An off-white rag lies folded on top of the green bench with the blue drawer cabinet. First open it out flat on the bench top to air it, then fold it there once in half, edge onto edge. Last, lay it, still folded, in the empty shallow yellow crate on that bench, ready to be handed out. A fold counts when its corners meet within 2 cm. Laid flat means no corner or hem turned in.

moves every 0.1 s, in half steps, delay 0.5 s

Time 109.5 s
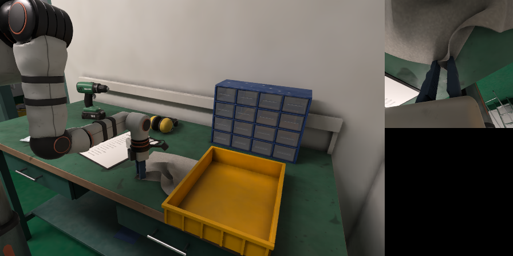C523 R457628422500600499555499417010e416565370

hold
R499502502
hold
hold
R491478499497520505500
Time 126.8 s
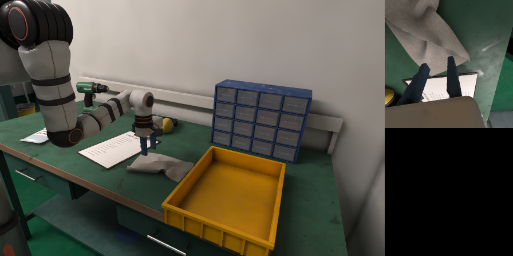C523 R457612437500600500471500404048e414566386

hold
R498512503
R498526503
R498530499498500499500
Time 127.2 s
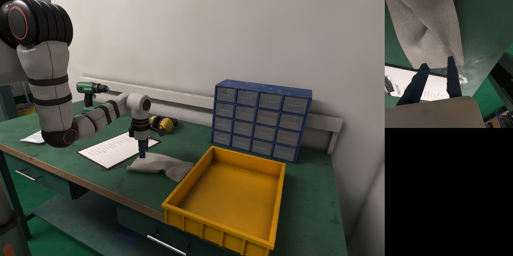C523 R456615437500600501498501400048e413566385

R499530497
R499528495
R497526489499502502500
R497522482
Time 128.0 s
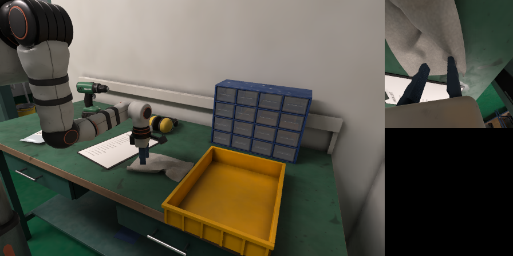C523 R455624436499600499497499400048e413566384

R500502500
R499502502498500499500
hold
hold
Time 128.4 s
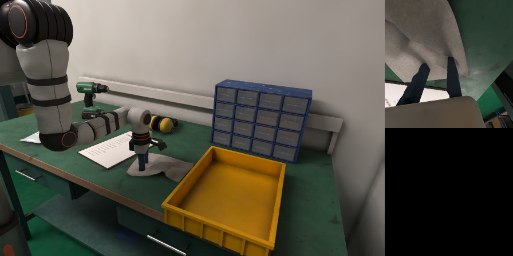C523 R455627432499600499497499400048e414566381

hold
hold
hold
hold
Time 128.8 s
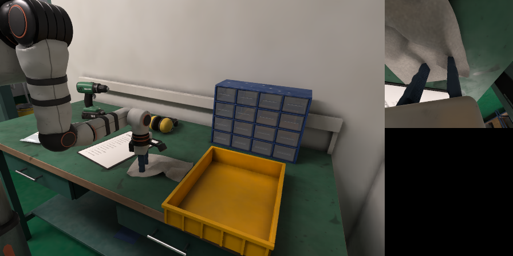C523 R455628432500600498497498400048e413566381

hold
hold
R497502501
hold
R499504502
hold
hold
hold
R497502501500500500488
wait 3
R499504502500500500490
hold
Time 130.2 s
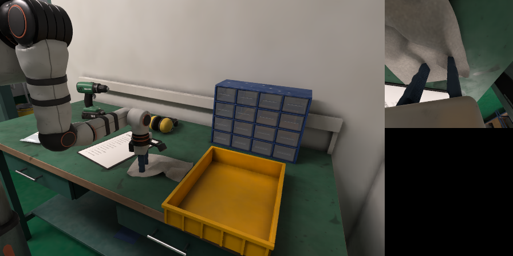C523 R455628432500600498497498400047e413566381

hold
hold
R498502499500500500492
hold
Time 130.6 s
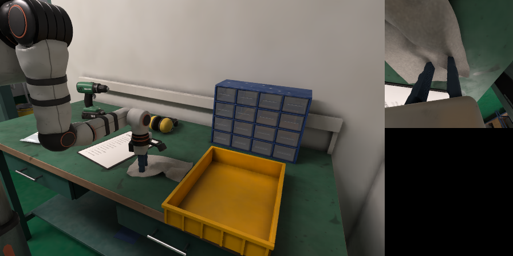C523 R455628432500600498497498400026e413566381

hold
hold
hold
R499504502
hold
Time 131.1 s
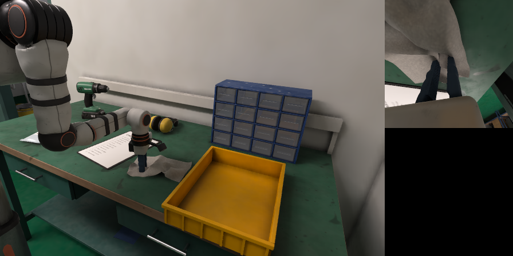C523 R455628432500600499497499400018e413566381

hold
R499500502
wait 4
R499502502500500500510
R498502499
R498504499
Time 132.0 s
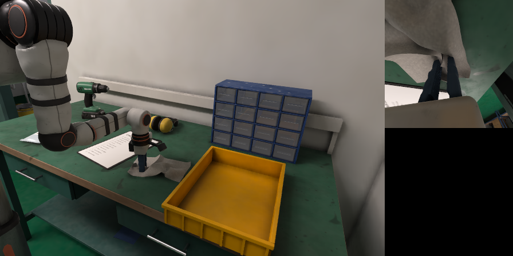C523 R456627432500600499497499400018e413566381

hold
R497502501500500500511
hold
hold
hold
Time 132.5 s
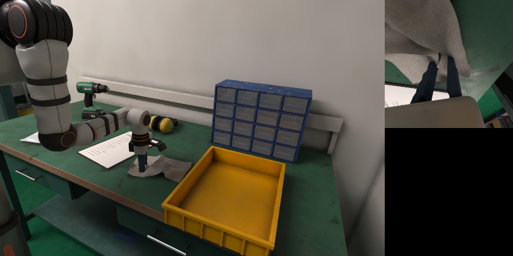C523 R455628432500600499497499400028e413566381

R498504499500500500512
hold
hold
hold
hold
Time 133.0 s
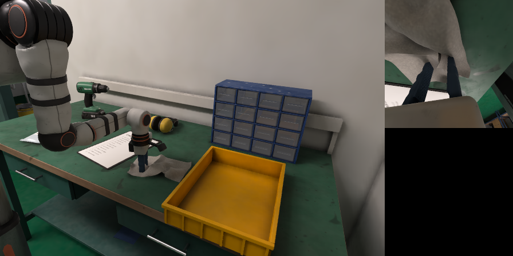C523 R455628432500600499497499400039e413566381

hold
R497504501497500501500
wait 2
R497504501499500502507
hold
R498504499500500500515
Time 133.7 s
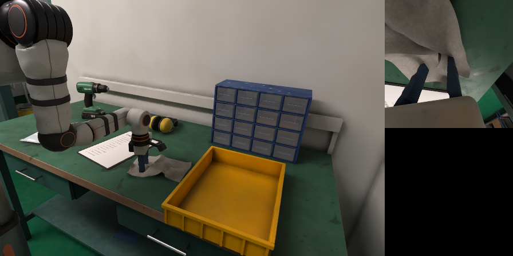C523 R455628432500600499497499400051e413566381

hold
R497504501500500500508
hold
hold
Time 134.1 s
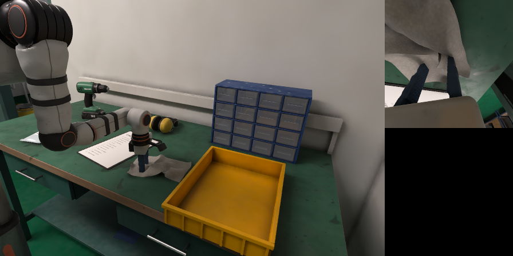C523 R455628432500600498497498400051e414566381

hold
R498500499503498499500
R498494499506494501500
R497494501504486500500
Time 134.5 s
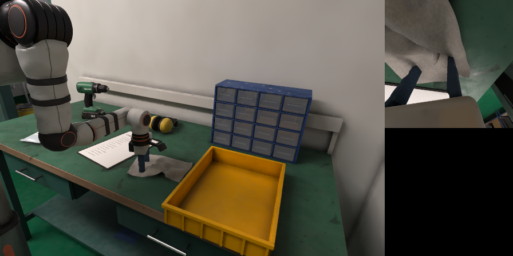C523 R455628432500600498497498400073e413566381

R500498500500480500477
R499498502500484500500
R499498502498490499463
R497500501496494500500
R498500499496498500500
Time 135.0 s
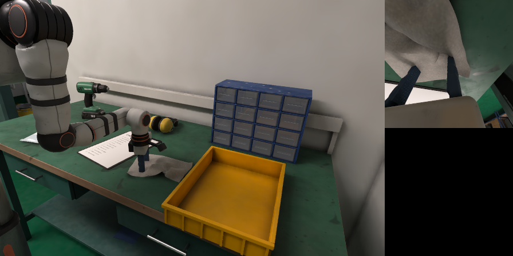C523 R455627432500600501500501400073e413566379

R500502500
R499502502
R499504502
R499506502498500499500
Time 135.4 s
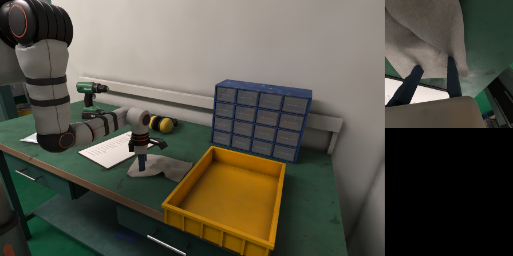C523 R455627432500600500511500401040e413566380

hold
R497502501
hold
hold
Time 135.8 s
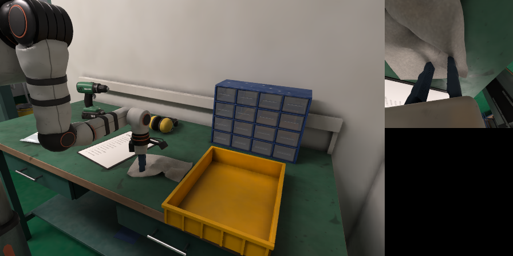C523 R455627432500600499512499401036e413566381

hold
hold
hold
hold
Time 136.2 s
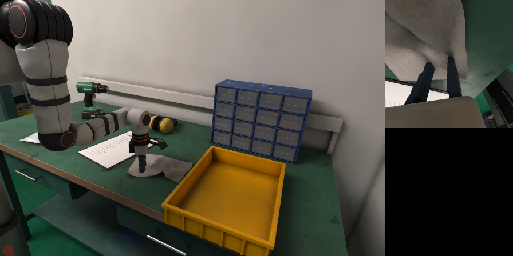C523 R455627432500600498512498401036e413566381

R497500501
hold
hold
R499502502500500500495
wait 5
R497502501500500500495
hold
hold
R499502502502500501495
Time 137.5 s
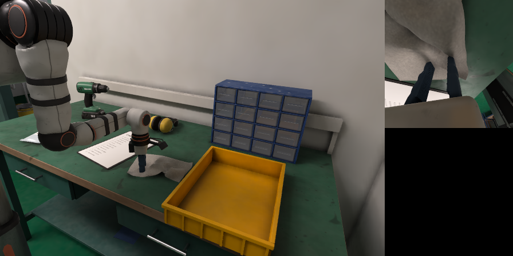C523 R455628432500600498512498401033e413566381

hold
hold
hold
R500502500500500500493
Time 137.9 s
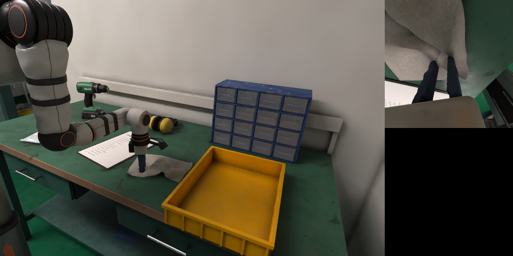C523 R455628432500600498512498401026e413566381

hold
hold
R497502501
R497502501500500500494
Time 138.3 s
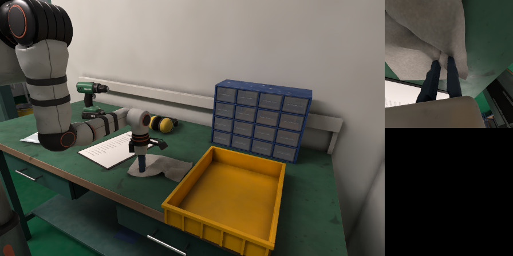C523 R455628432500600499512499401021e413566381

hold
hold
hold
R499502502500500500494
hold
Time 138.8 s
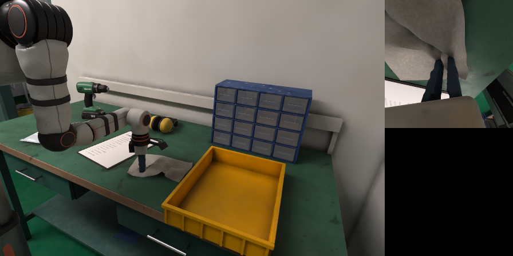C523 R455628432500600499512499401009e413566381

hold
hold
hold
hold
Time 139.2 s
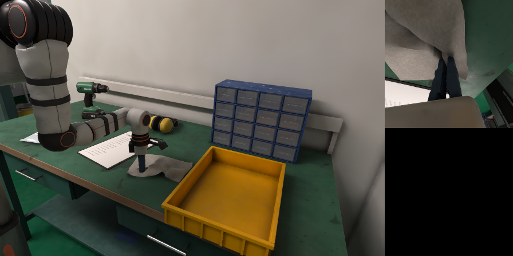C523 R455628432500600499512499401002e413566381

R494488506501498503500
R489472514502492504500
R484464523506484506500
R482462526508478510500
R480466530511472513500
R479470534510470515500
R481476540510470515500
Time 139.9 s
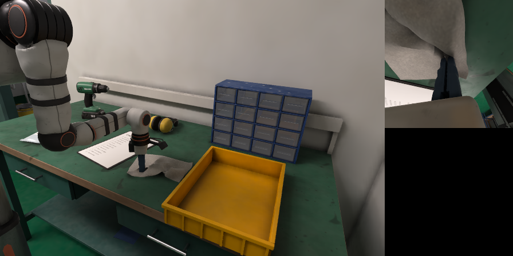C523 R455626433499600499513499401002e412566381

R480484544511470516500
R484490549511472513500
R490496550510478511500
R495504551508486507500
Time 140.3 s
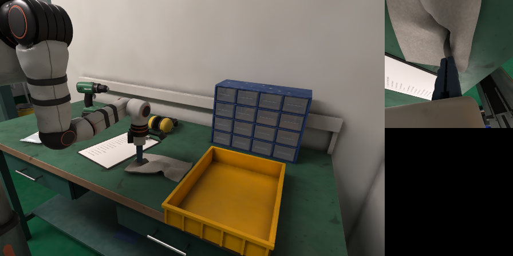C523 R451618439491599505531508405002e413566385

R501508545
R500506528
hold
hold
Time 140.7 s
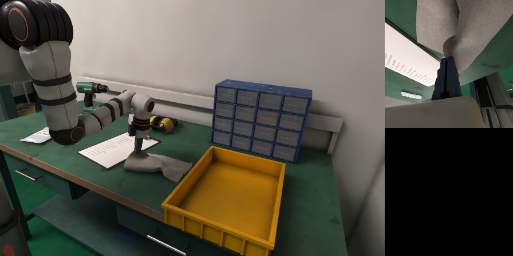C523 R447615450478597509551519416002e417565392

hold
hold
hold
R502504520499504502500
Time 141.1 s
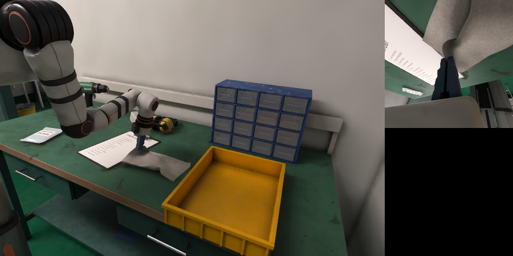C523 R447616456477597510552521417002e418564397

R502508539496510502500
R504514544496518502500
R504518540498522503500
R504520533498518503500
